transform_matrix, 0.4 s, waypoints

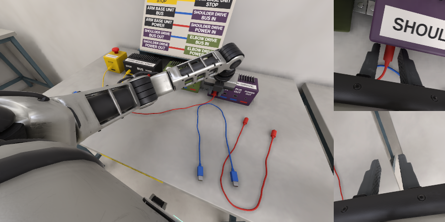R 404 -380 172, 34 0 -94, 0 -100 0, 30. L 603 72 47, 34 4 -94, 13 -99 0, 30. Base. Head 30 49. Camera 108 39 427, 57 33 -75, 50 -87 0
right matrix: 0.941 0.000 0.338 0.404 0.000 -1.000 0.000 -0.380 0.338 0.000 -0.941 0.172; gripper: 0.030
left matrix: 0.931 0.133 0.340 0.603 0.125 -0.991 0.045 0.072 0.343 0.001 -0.939 0.047; gripper: 0.030
base: 0.000 0.000 0.000
head: 0.521 0.851

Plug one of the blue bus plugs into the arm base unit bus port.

right matrix: 0.941 0.000 0.338 0.404 0.000 -1.000 0.000 -0.380 0.338 0.000 -0.941 0.173
left matrix: 0.915 0.226 0.335 0.568 0.213 -0.974 0.076 0.098 0.343 0.002 -0.939 0.089
